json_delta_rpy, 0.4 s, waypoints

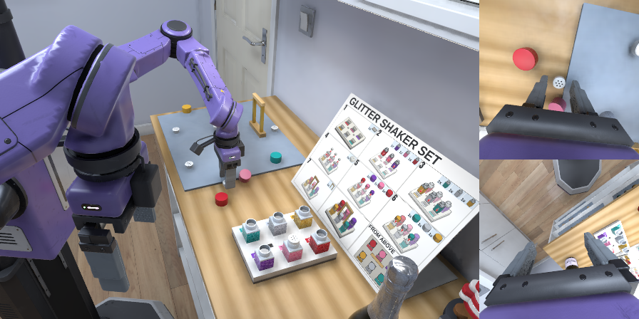R 334 -261 323, 0 0 -100, 0 100 0, 94. L 388 238 26, 0 0 -100, -41 91 0, 45. Base. Camera 490 -527 654, -7 81 -59, 100 9 1

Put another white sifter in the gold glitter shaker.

{"left": {"position": {"x": -1.1, "y": 0.3, "z": -5.5}, "rotation": {"roll": -0.1, "pitch": -0.1, "yaw": 0.0}, "grip": 0.05}}
